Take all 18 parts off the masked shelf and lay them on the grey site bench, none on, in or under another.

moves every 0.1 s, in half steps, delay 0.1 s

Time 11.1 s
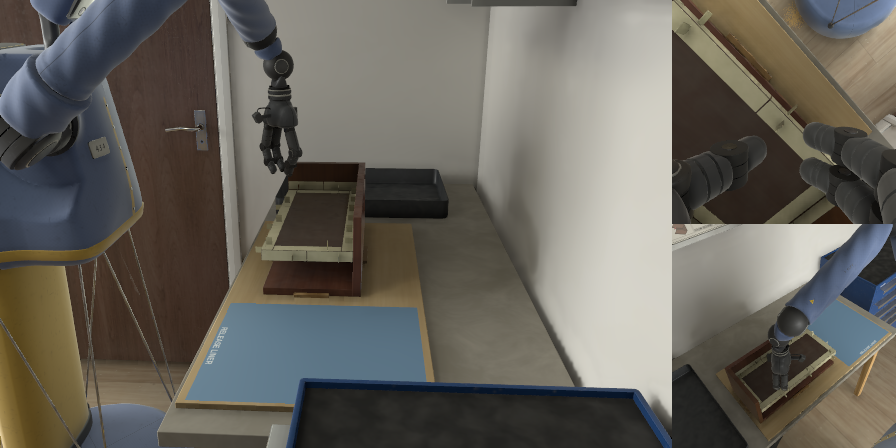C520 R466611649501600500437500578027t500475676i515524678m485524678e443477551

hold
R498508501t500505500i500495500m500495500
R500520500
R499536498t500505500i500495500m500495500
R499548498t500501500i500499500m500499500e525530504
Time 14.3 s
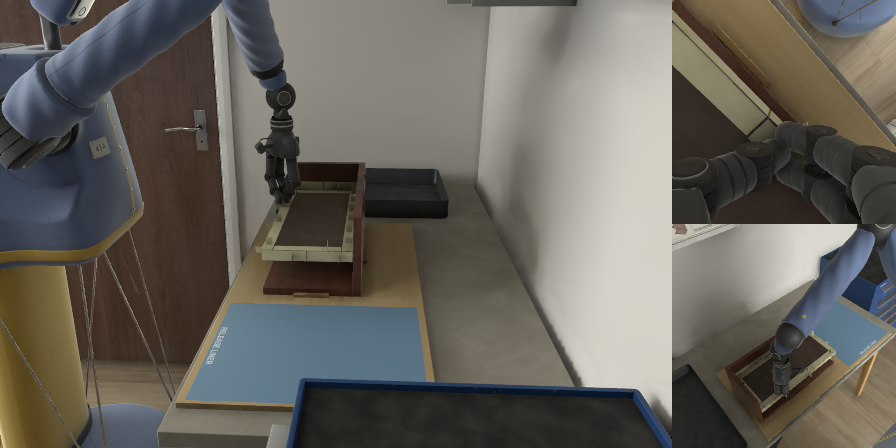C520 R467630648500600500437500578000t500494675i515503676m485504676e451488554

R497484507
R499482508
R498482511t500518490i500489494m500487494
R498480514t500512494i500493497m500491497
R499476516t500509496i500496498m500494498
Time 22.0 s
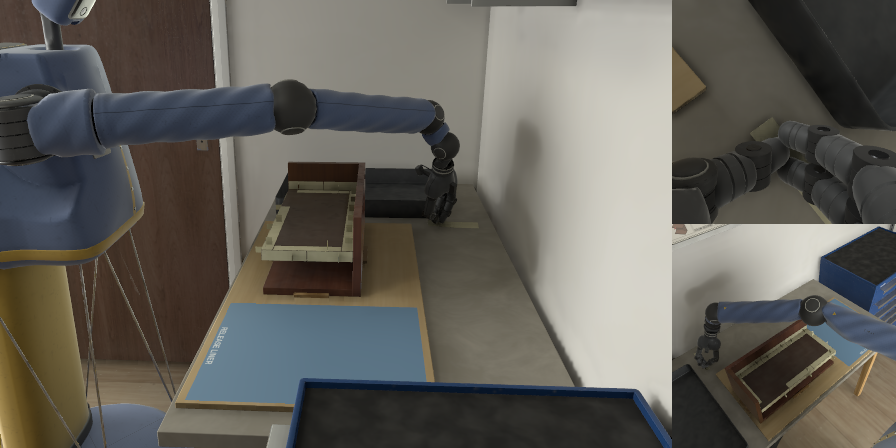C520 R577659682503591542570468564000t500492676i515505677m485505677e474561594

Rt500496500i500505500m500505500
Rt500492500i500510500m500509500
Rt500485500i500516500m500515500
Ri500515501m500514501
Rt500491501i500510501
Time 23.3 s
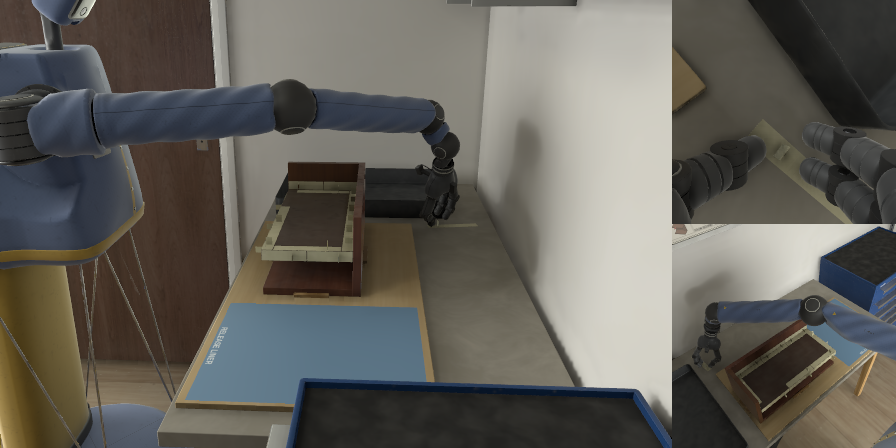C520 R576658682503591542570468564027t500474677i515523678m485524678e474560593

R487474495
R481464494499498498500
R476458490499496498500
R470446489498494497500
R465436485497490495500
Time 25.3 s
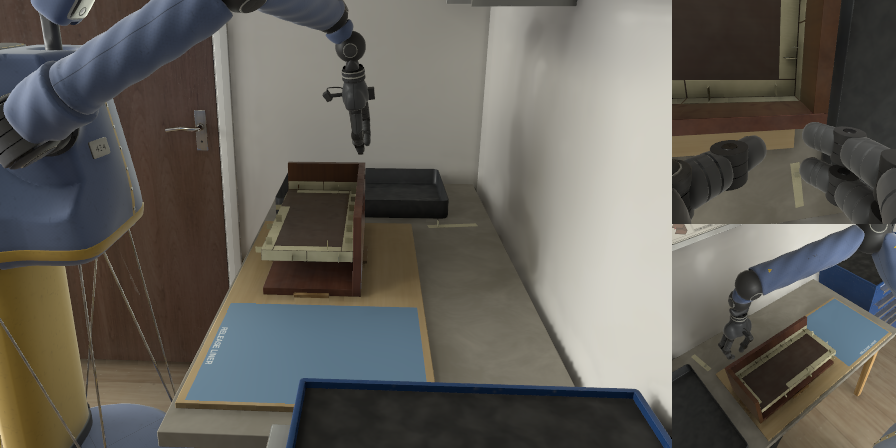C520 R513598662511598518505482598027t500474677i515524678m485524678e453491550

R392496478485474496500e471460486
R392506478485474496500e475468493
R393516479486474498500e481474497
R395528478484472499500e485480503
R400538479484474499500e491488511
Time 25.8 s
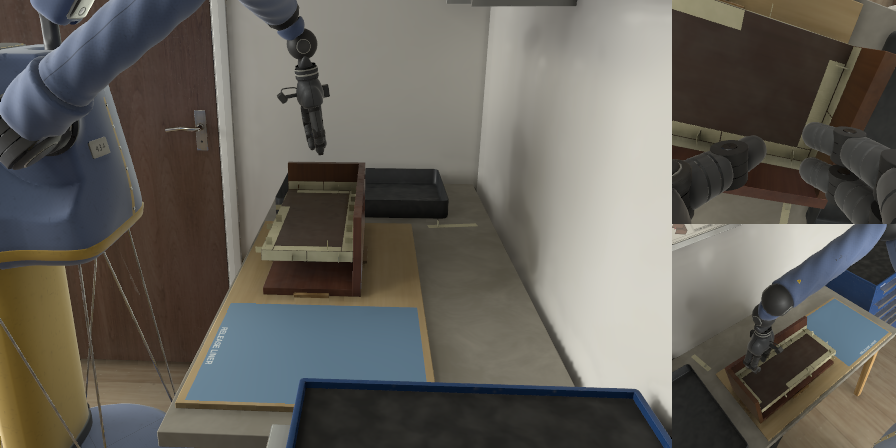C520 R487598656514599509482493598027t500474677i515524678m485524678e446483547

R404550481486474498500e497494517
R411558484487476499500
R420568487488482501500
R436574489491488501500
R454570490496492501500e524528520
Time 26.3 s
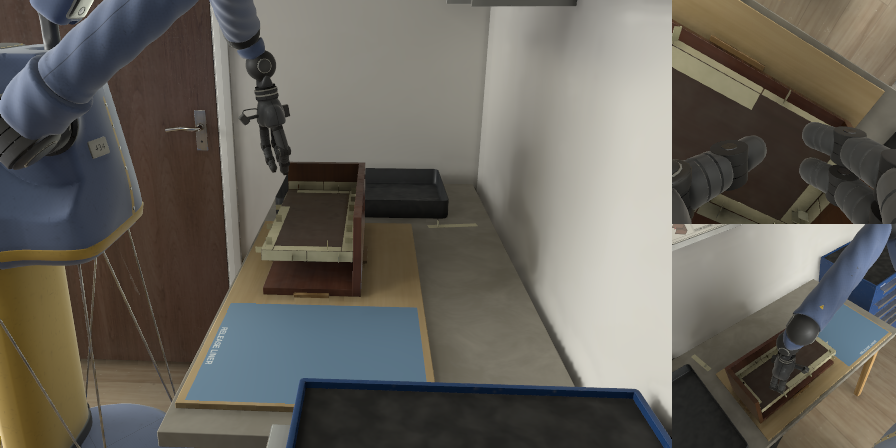C520 R463612650515599501461505592027t500474677i515524678m485524678e446481551

R471560493
R486544498
R494528499
R498512501
hold
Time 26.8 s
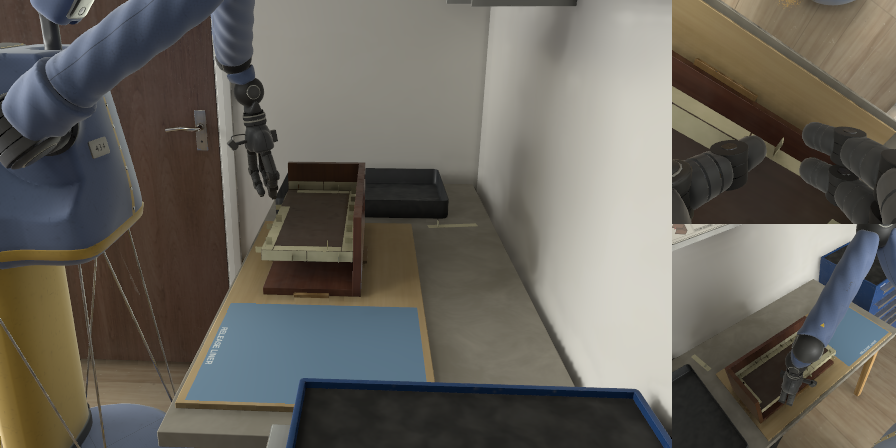C520 R456628648515599499458507590027t500474677i515524678m485524678e452488555

hold
R498498501
hold
R500500503
R501500504
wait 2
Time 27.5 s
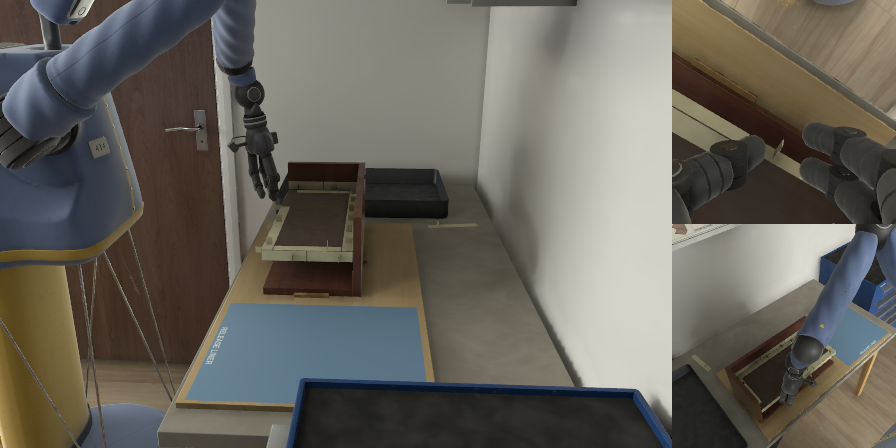C520 R457628648515599499458507590027t500474677i515524678m485524678e452489556

hold
R501504502t500506500i500495500m500495500
R503512500
R506524501t500506500i500495500m500495500
R507532503t500506500i500495500m500495500
R507532503t500506500i500495500m500495500e512520511
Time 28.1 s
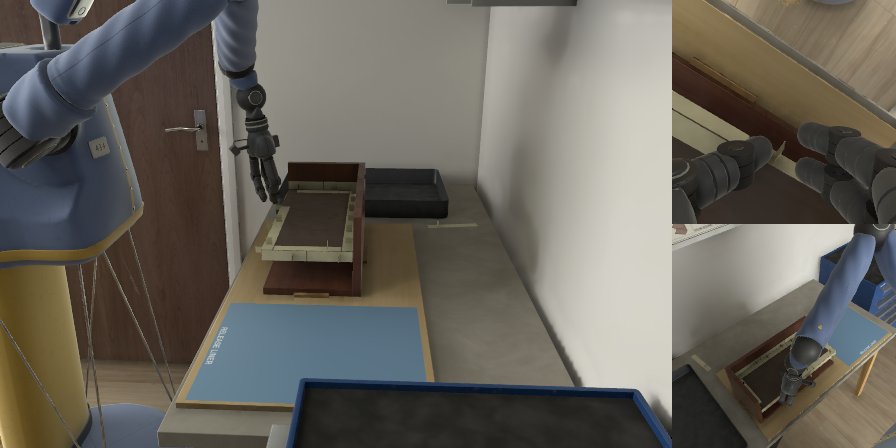C520 R458632648515599499458507590016t500481677i515519678m485519678e455493556

R507526503499500498500t500506500i500495500m500495500e510516510
R504516502t500506500i500495500m500494500e508514504
R501508502t500506500i500495500m500495500e508512497
Rt500505500i500495500m500494500e505506497
R498500501i500495500m500494500
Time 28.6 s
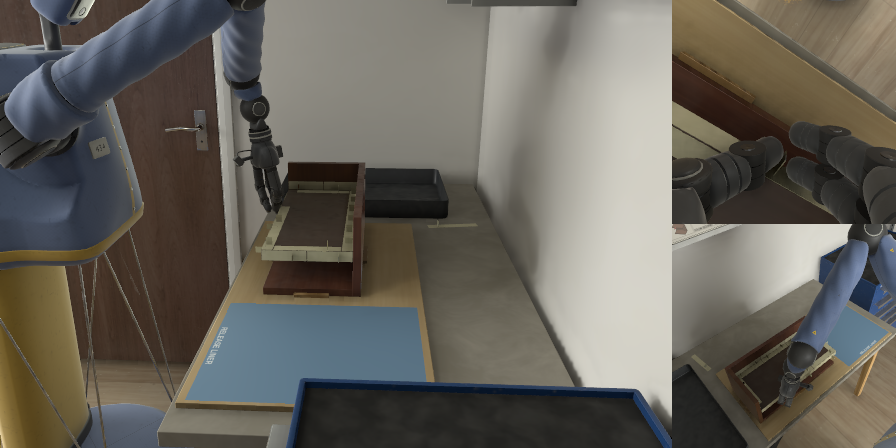C520 R460637648515599499458508590001t500489677i515512678m485512678e456495558

Rt500503499i500498499m500497499
Rt500511495i500492497m500493497
Rt500518491i500487494m500488494
Ri500489495
Rt500517491i500489495m500487494
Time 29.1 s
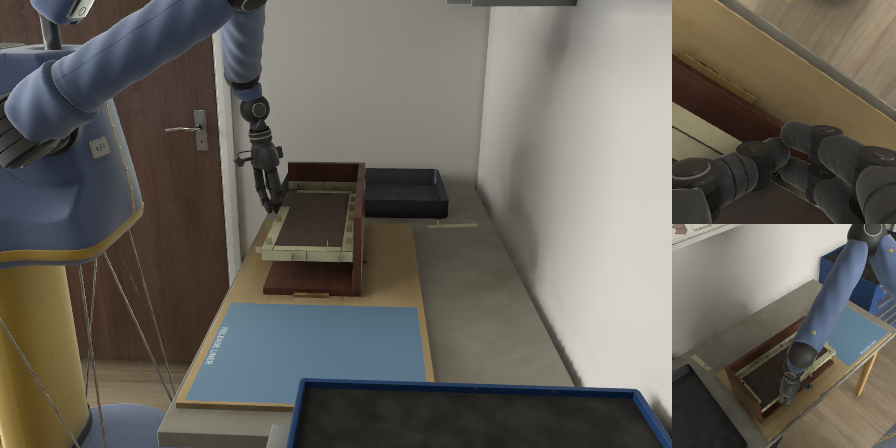C520 R460638648515599499458508590000t500494676i515506677m485507677e456495558

Rt500517490i500489494m500486493
Rt500519489i500487493m500484492
Rt500520488
R497496502t500520489i500487494m500483492
R495496503
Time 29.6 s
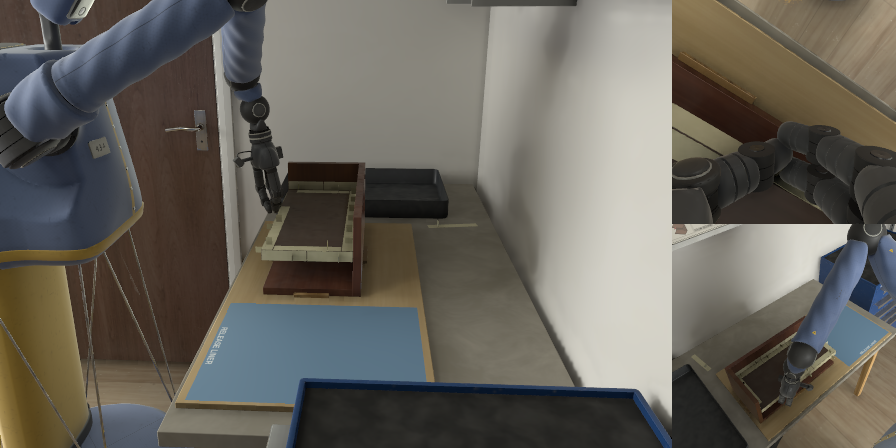C520 R460638648515599499458508590000t500495675i515504676m485507677e456495558

R491496504
R489496505
R489498505i500486493
R487498506501500502500t500517491i500488494m500485493
R482496510501500504500t500511494i500492496m500489495
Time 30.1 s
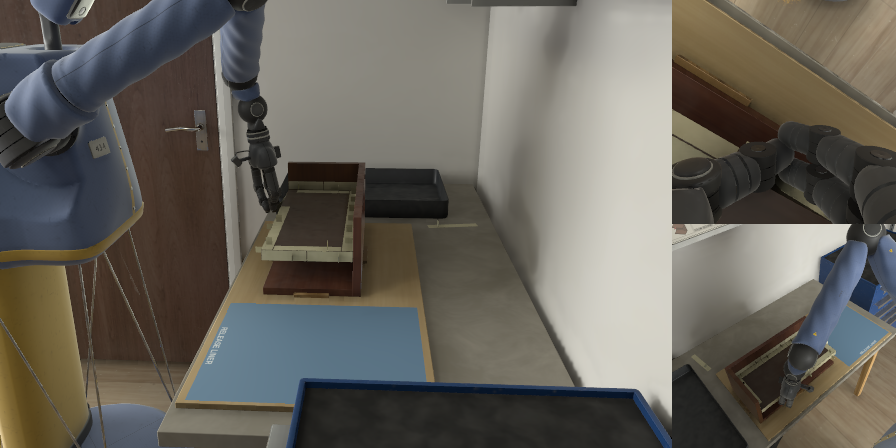C520 R458638649515599499458507590000t500496675i515505676m485506677e456495559

R479496512500500507500t500507497i500496498m500494497
R477498516500500510500
R475498517500500514500
R474498518500500517500m500493497e509516496
R473498517501500519500t500509496i500494498m500492497e510518493
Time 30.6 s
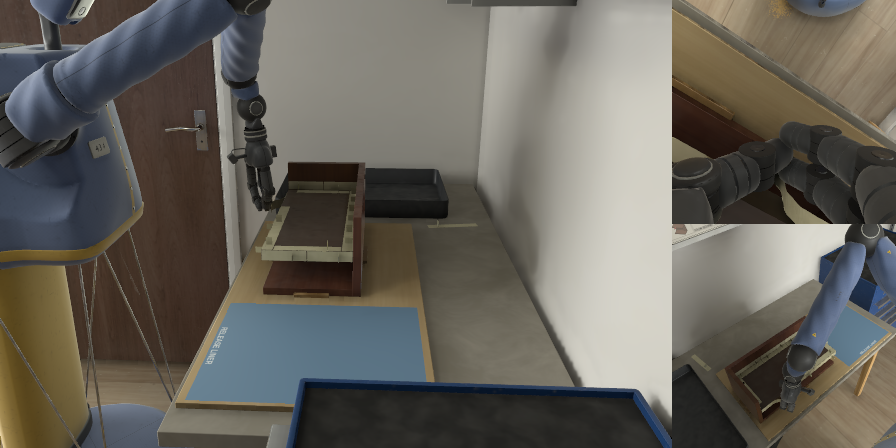C520 R452638652506600499457503590000t500495675i515506676m485506677e458498560

R473498517502500520500t500508496i500495498m500493497e510520490
R471496515502500520500t500510495i500493497m500491496e511522488
R471486515501500519500t500509496m500492497e509520489
R473474514501500519500t500508497i500494498m500493497e505512487
R476460512500500514500t500510495i500493497m500491496
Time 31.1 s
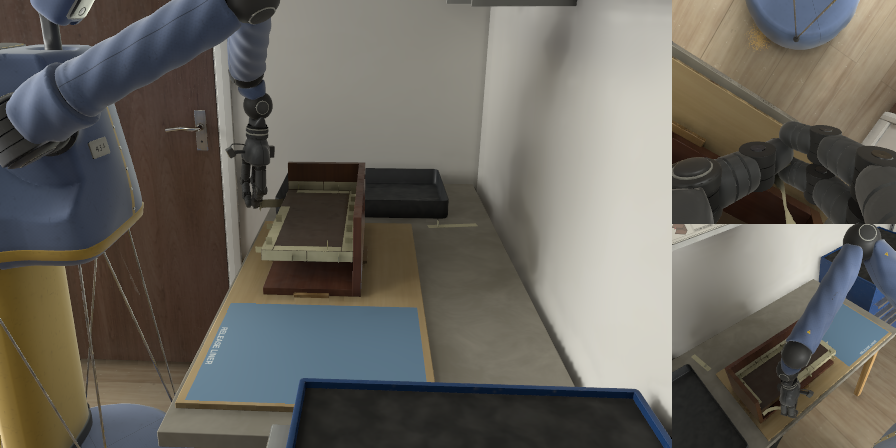C520 R445636656490600501458495590000t500496675i515506677m485506677e459501558

R480450509501500509500t500512494i500491496m500489495
R485454506501500504500t500511494i500492496m500490495
R491466504500500503500t500512494i500491496m500489495
R495482503t500510495i500492497m500490496
Rt500507497i500495498m500493497
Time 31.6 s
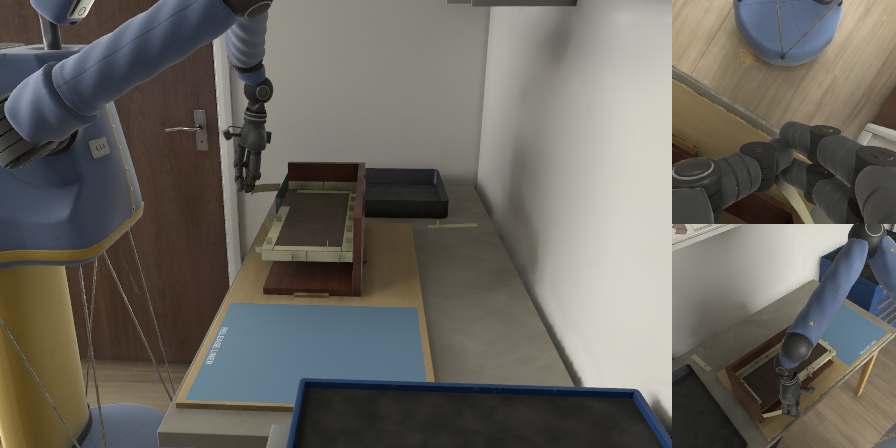C520 R440625658483598501458491590000t500496675i515505677m485506677e457497555

hold
Ri500494498m500492497
R498496501t500507497i500495498m500493497
R500486503t500505498i500496499m500494498
R500472503t500504498i500497499m500495498
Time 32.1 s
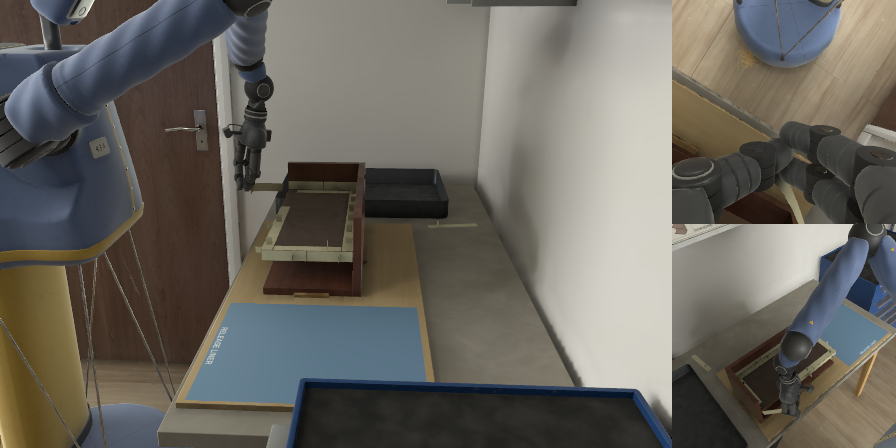C520 R440625658482598501458491590000t500495676i515506677m485506677e457497555

R501448502500502500500t500503498i500498499m500496498e481470487
R504426502502506499500t500503499e471458479
R509406503503510498500t500503499i500498499e465454468
R515396504503514498500e463456465
R525392504503520498500t500504498e464458462
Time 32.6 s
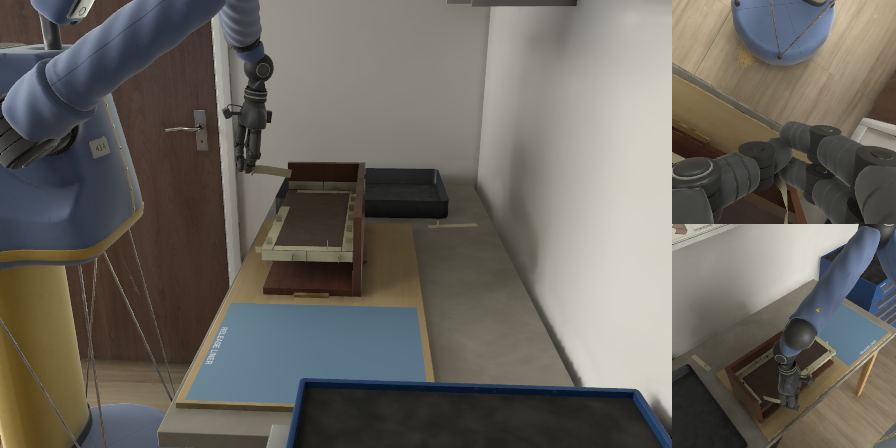C520 R442609658483599504462490592000t500495676i515506677m485506677e451488550

R532394507505522497500t500505498i500497499m500495498e466464462
R545400508508522497500i500496499e469470466
R555406508508522497500t500506497i500496498m500494497
R567418509506524498500t500507497i500495498m500493497
R577430512506524498500
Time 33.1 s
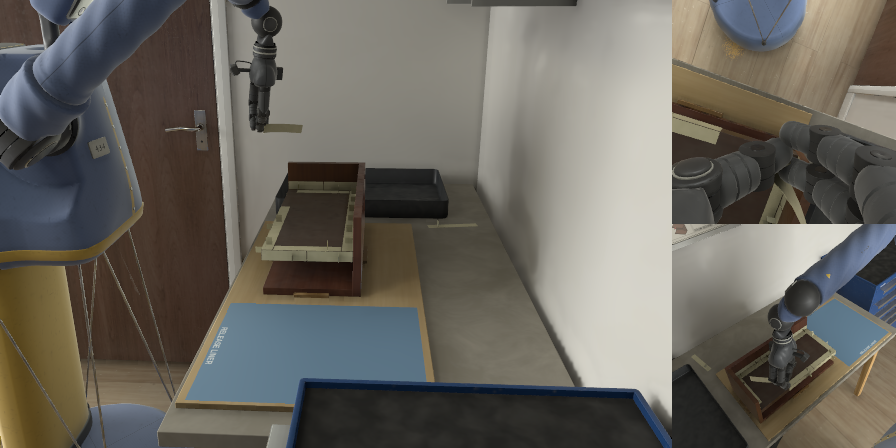C520 R453582659488598512480485597000t500495676i515506677m485506677e442478540

R586442515508524497500e495494496
R592456514508522497500
R601468512508522497500
R605482514509524499500e518520509
R606496516509524499500e522526511
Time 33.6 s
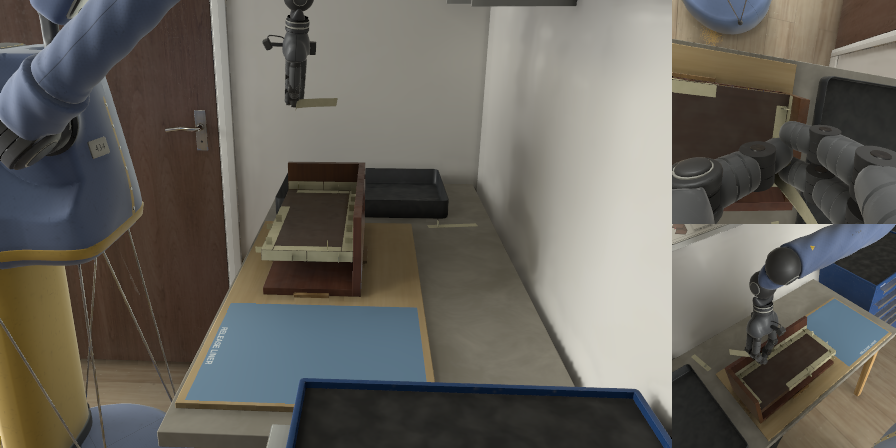C520 R480567662493597522503478597000t500495676i515506677m485506677e442479541

R605506514509522499500e528532512
R605514514510522498500e534540510
R604522513510524498500e536546509
R604530513512524499500e540552511
R604534516512524499500e542556515
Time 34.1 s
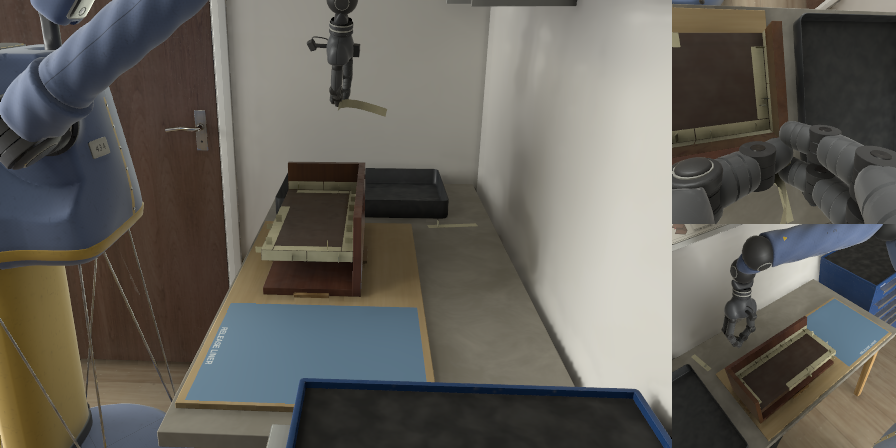C520 R510570665498595532524470592000t500495676i515506677m485506677e450489545

R600540513510522500500e540558516
R600546513510522500500e541564517
R597548513513522501500e539564514
R594552512513524501500e540570516
R593556511511524502500e540574519
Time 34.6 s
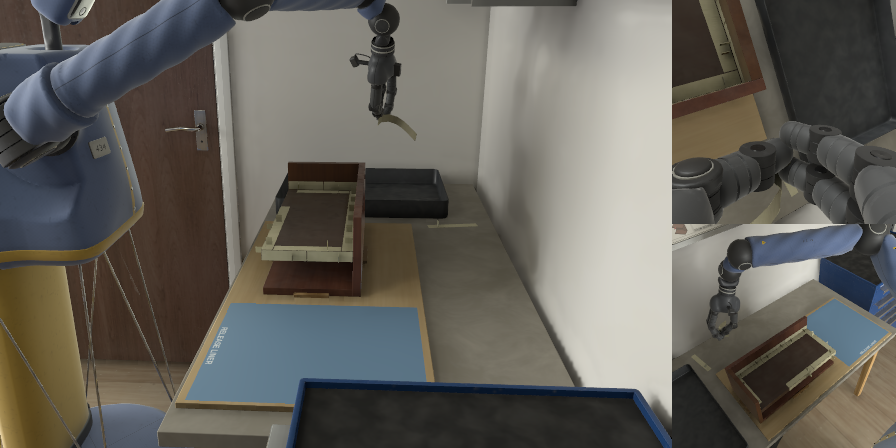C520 R537582668502591541543462582000t500495676i515506677m485506677e460504550

R591560512511522502500e539578521
R588564511513522501500e538582520
R587568513514522502500e534582525
R585570509512522504500
R582574509512522504500
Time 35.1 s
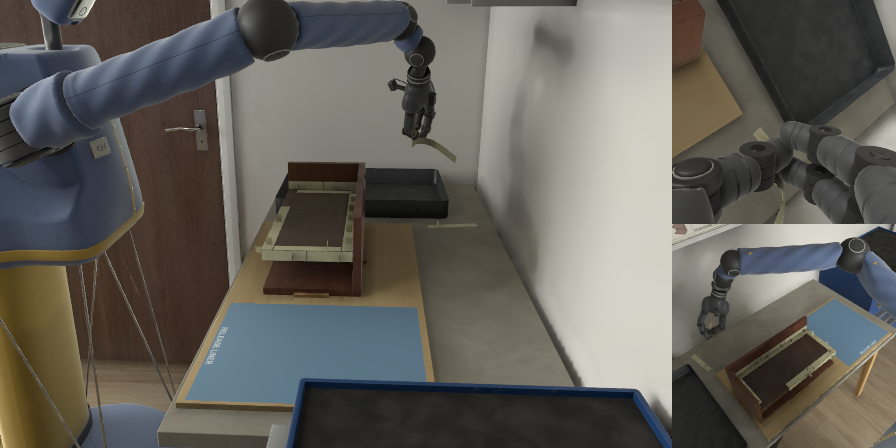C520 R562598670507587549560457567000t500495676i515506677m485506677e469523557

R577578509512520504500
R575580509512518504500
R567580509508512501500
R562582508506508501500
R549578507503506498500e509570565
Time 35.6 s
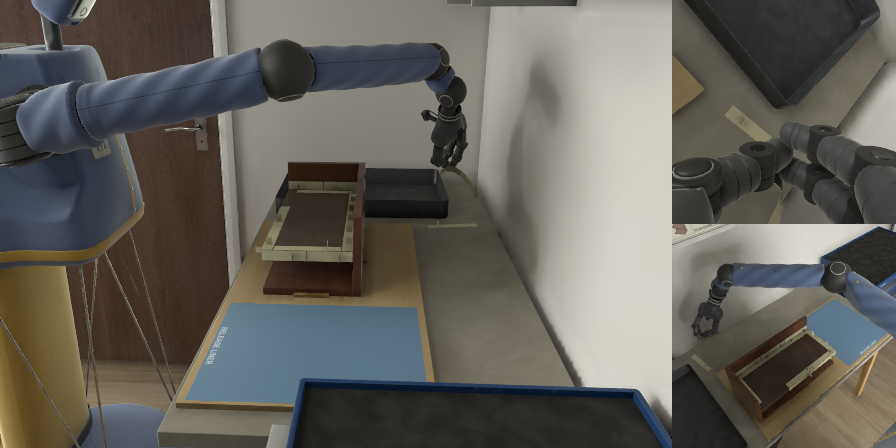C520 R583619672510582556571455554000t500495676i515506677m485506677e475544570

R536576506e505558553
R515568504500502497500
R493566505
R476562504t500505498i500496499m500494498
R463558504t500502499i500498499m500496498
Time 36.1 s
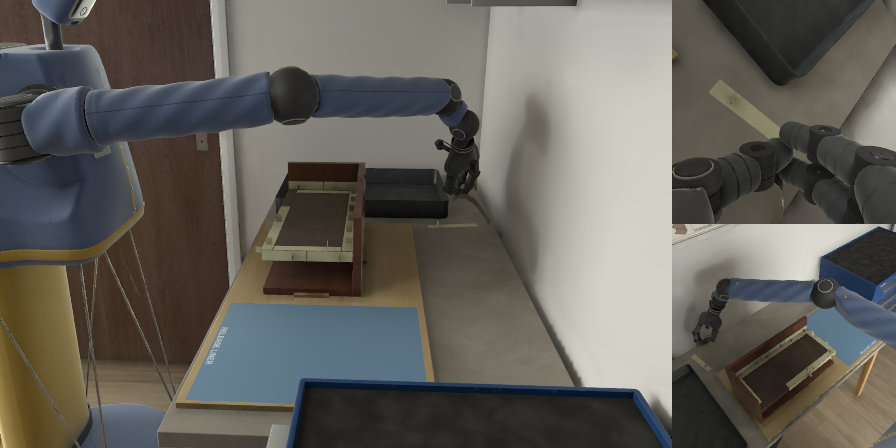C520 R589637672512582556572454552000t500495676i515506677m485506677e476553575

R457556505t500501500i500499500m500497499
R459552504
R462546505t500502499
R468538503
R473532504
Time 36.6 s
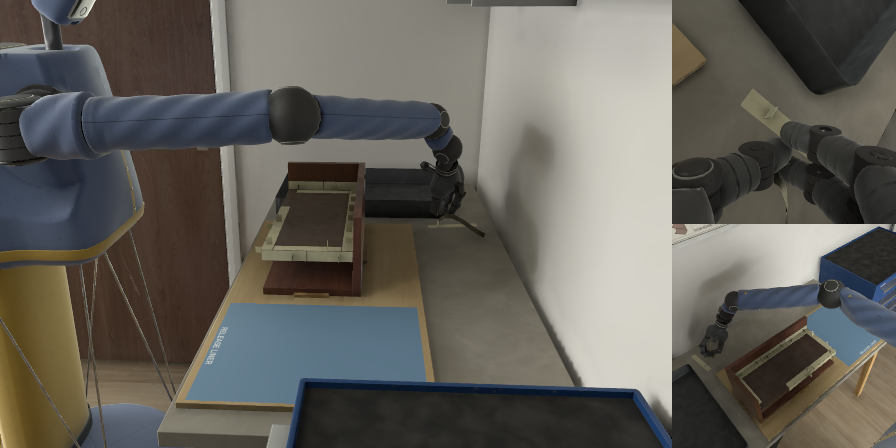C520 R580652673513582556572454551000t500495677i515506678m485506678e477561563

R481522504
R487514502
R490506502
R494502502
hold
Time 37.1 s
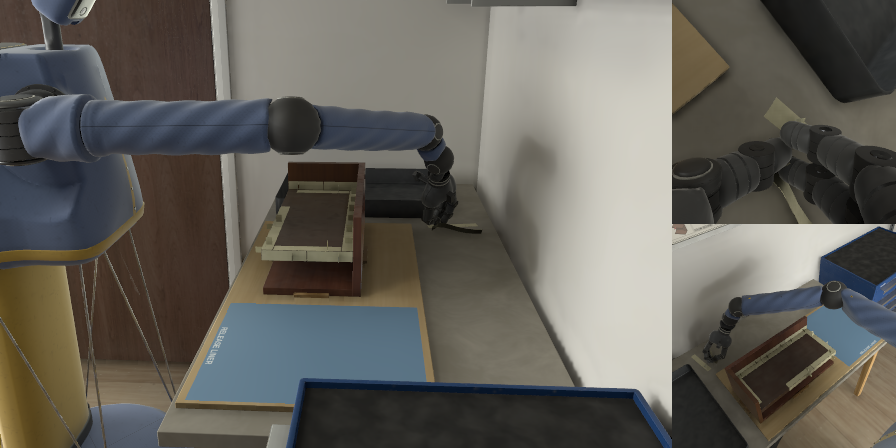C520 R575658673512582556572454551000t500495676i515506678m485506678e477565559

hold
hold
Rt500501499m500498499
Rt500500501i500499500m500499500
Rt500498500i500502500m500502500
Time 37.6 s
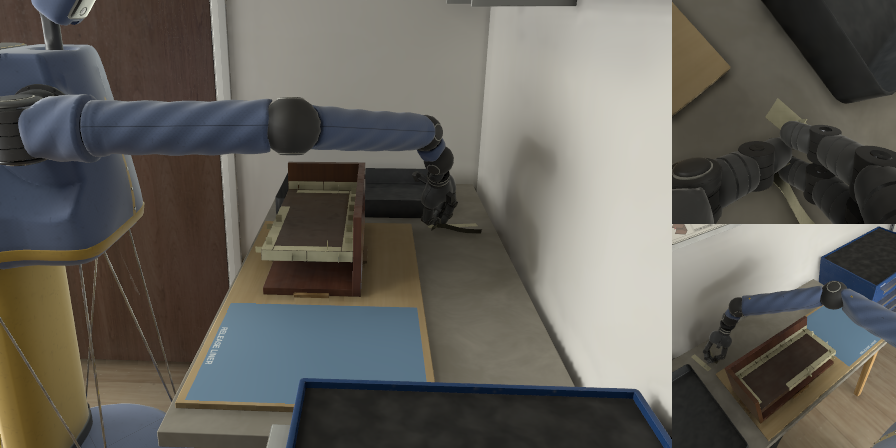C520 R576658673512582556572454551000t500494676i515506678m485506678e477565559

Rt500497500i500504500m500503500
Rt500496500i500505500m500504500
Rt500491500i500509500m500508500
Rt500483500i500516500m500516500
Ri500513500m500513500
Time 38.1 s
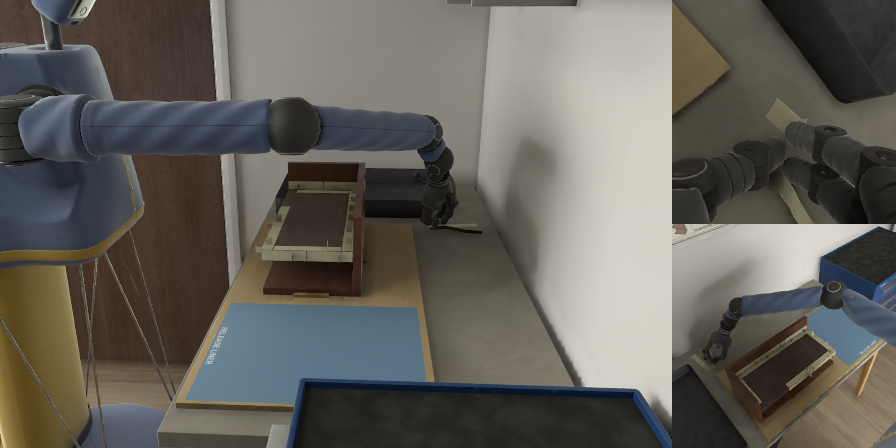C520 R576658673512582556572454551000t500489677i515511678m485511678e477565559

hold
hold
hold
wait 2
R497496502
R497494502e503496508
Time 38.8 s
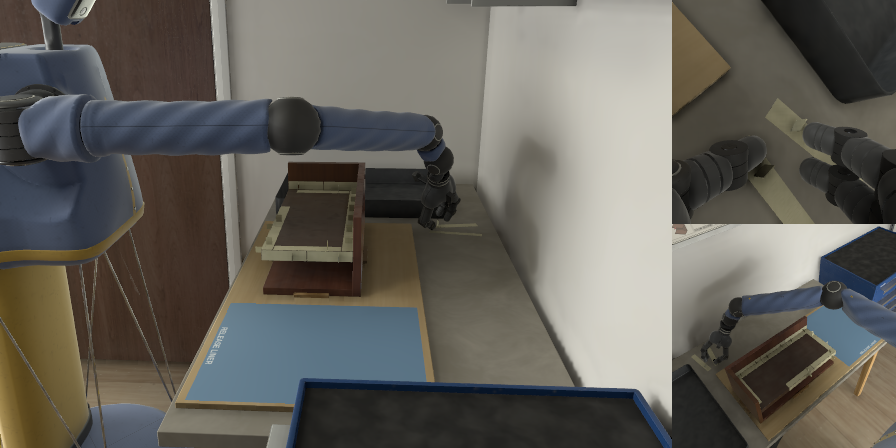C520 R576658673512582556572454551027t500475677i515524678m485524678e477565559

R496490501
R491482497
R487474495499498498500
R482466491498496497500
R476456490495494496500
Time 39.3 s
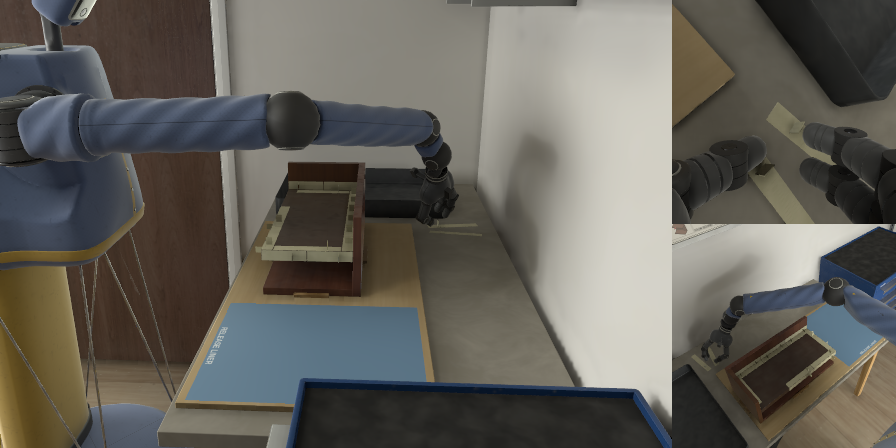C520 R573653672513582556571453553027t500475677i515524678m485524678e476560555

R468444488491490494500
R463434485488484489500
R455426480485478489500e489422488
R448420478481476487500e484406491
R442416477478474486500
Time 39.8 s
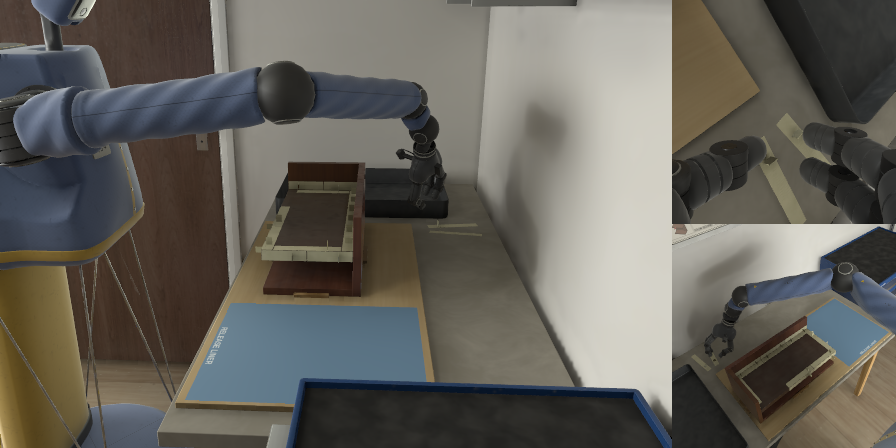C520 R564638667513586550559453566027t500475676i515524678m485524678e474547549

R437416476479472488500
R435418477479470488500
R431420475478470489500e470406502
R427426475477470492500e466406504
R422430476477470492500e463410504
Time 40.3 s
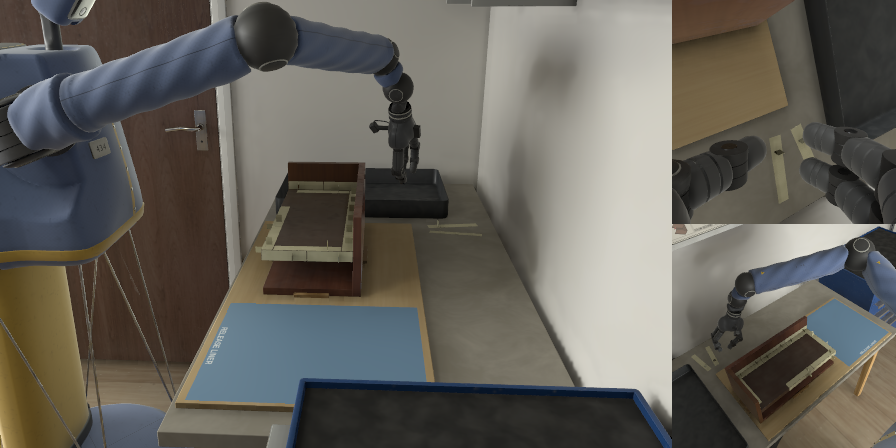C520 R545615659513593535531463588027t500475676i515524678m485524678e465515544

R418438474477470492500e462418502
R411446474477468492500e461424500
R410460475478470493500e464432501
R405474476478470496500e465438502
R405496476478470496500e469450505
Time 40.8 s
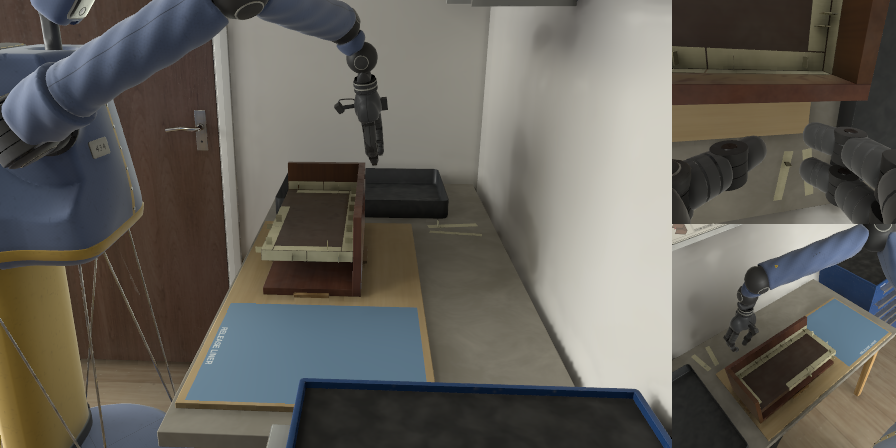C520 R525603652514597522505477597027t500475676i515524678m485524678e456498542

R409518478479470498500e479466508
R426540481482472498500e492486513
R445560484484478499500e506504515
R469566490488486501500e516520516
R487560495494492502500e521526512
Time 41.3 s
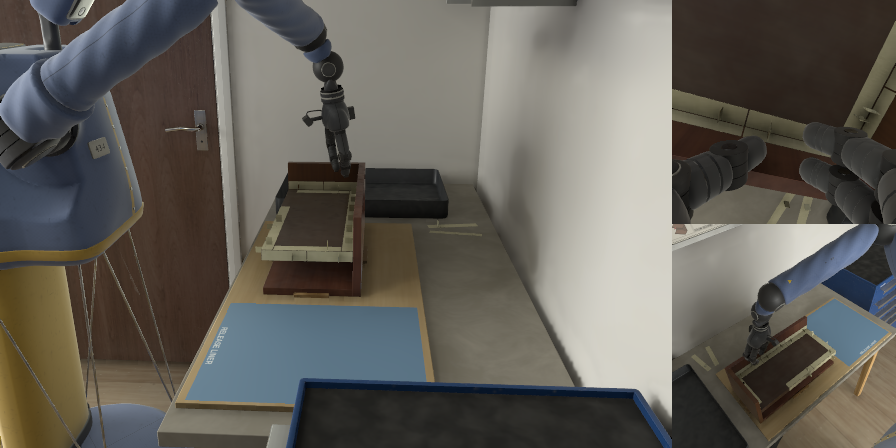C520 R505614646513599509480494598027t500475676i515524678m485524678e452491544

R497544500
R503526500
R501512502
R498502501
hold
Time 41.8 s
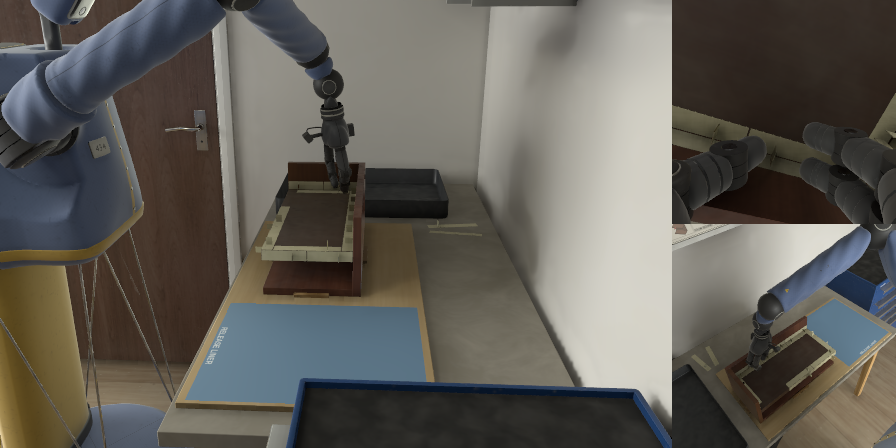C520 R505621645513599508479495598027t500475676i515524678m485524678e454495545

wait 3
R501504502t500504500i500497500m500496500
R504512502t500505500i500496500m500495500
R509522503m500495500
R514530502t500505500i500496500m500495500
R513530501t500505500i500496500m500495500
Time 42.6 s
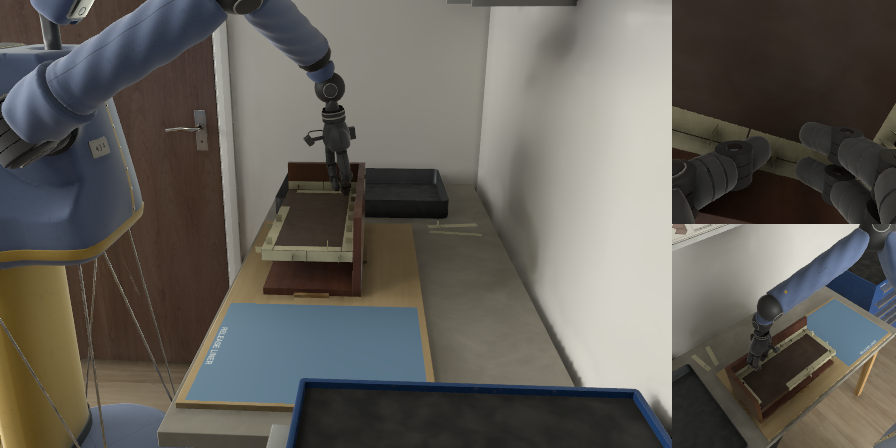C520 R507625645512599508479495598018t500479676i515520678m485519678e457498546

R512524499t500505500i500496500m500495500
R507514500t500505500i500496500m500495500
R503508500t500505500i500496500m500495500e503506508
R500502503t500505500i500496500m500495500e502502506
Rt500505500i500496500m500495500
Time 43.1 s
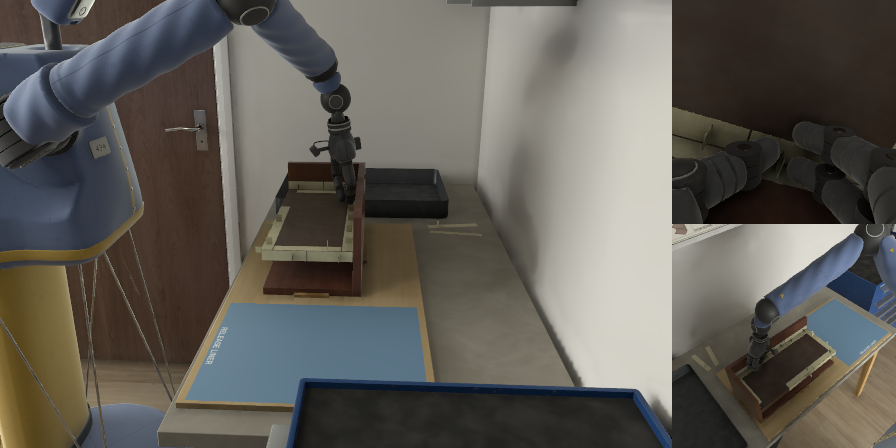C520 R510631645512599508479495598006t500486676i515515678m485513678e458500546

Rt500505500i500496500m500495500
Rt500503500i500496500
Rt500499500i500496500
Rt500499500i500496501m500499500
Rt500509496i500495498m500493497
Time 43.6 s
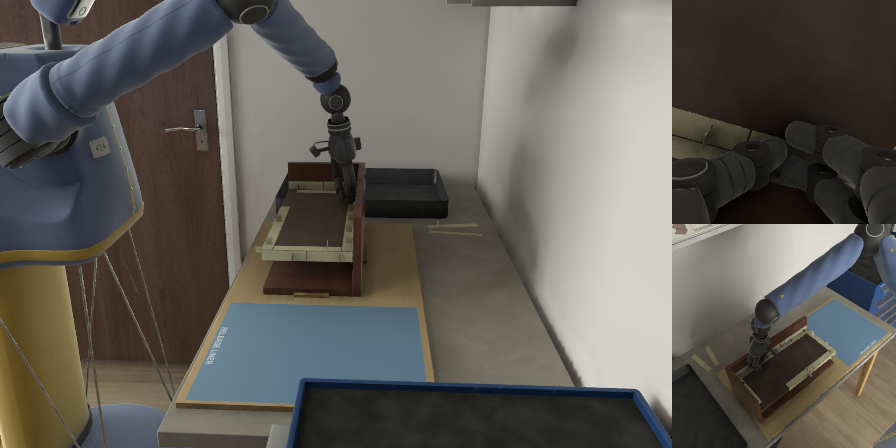C520 R510631645513599508479495598000t500490677i515509678m485508679e458500547

Rt500518492i500490495m500487494
Rt500515493i500492495m500488494
hold
Rt500514493i500493497m500486494
Rt500517492i500492496m500484493
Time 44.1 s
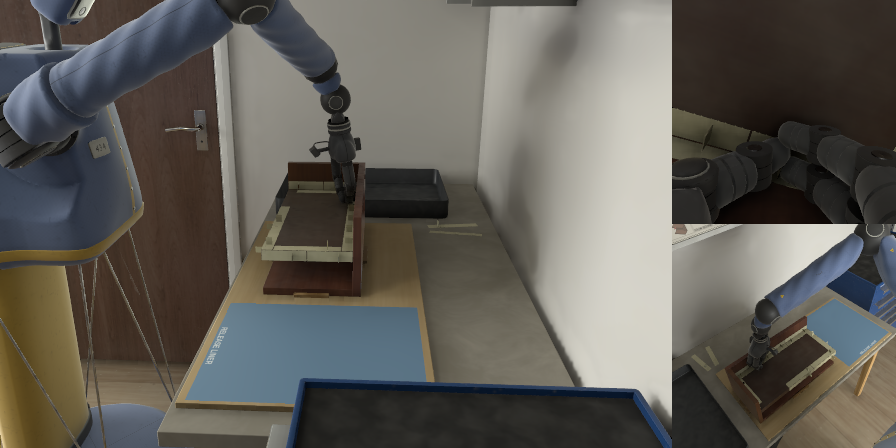C520 R510631645513599508479495598000t500493676i515505676m485507678e458500547

Rt500520489i500489494m500482491
R498496504m500481490
R499496506t500521488i500488494m500480490
R499496508t500520489
R497496509
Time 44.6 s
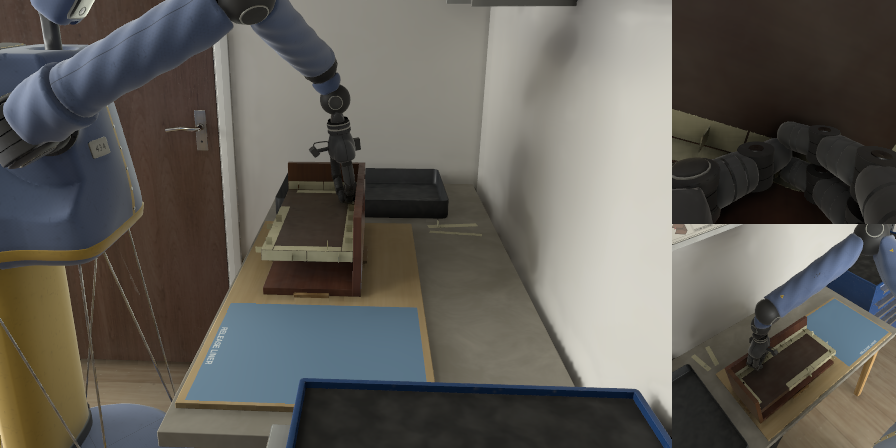C520 R510631645512599508478495597000t500495675i515504675m485507678e458500547

R494496512
R488494514
R480494514t500517491i500490495m500484492
R474494516t500518490i500489495m500483492
R471494518t500513493i500493497m500487494
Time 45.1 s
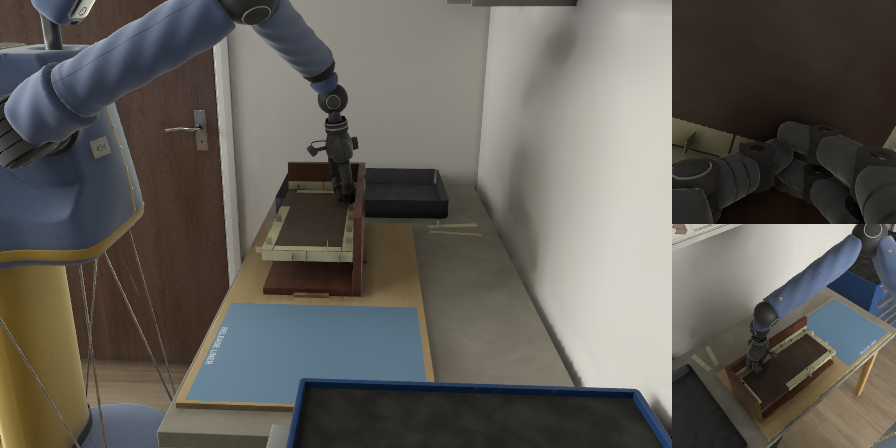C520 R507631648512599508479495598000t500496675i515504675m485504677e458500549

R469494519t500508496i500497499m500492496
R470494516m500491496
R473494517t500507497i500497499m500492496e499496513
R471496518e498494514
R471496518
